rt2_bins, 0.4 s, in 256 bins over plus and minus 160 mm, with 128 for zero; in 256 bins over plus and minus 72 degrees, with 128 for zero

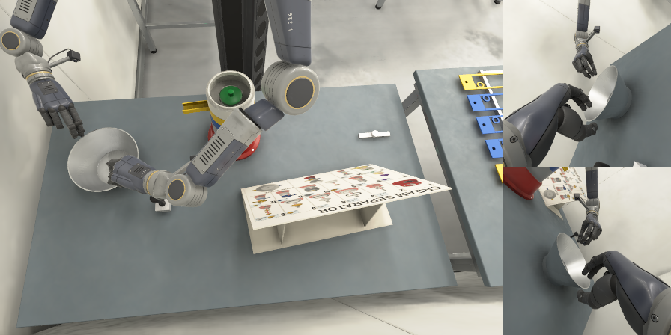R 505 -150 111, 47 34 -82, 12 89 44, 31, tips 15 24 124, 24 70 125, 6 70 125, -10 40 66, -21 39 60. L 535 65 112, 36 -45 -82, 12 89 -44, 32, tips 15 -23 124, 24 -71 125, 7 -71 125, -10 -40 66, -21 -39 60. Base. Camera 537 440 791, -29 -16 -94, -54 84 2

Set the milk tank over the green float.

0 130 139 108 128 128 128 210 127 132 128 128 122 128 128 123 128 128 128 128 128 128 128 127 117 107 128 128 128 199 128 124 128 128 133 128 128 133 128 128 128 128 128 128 128 128 128 128
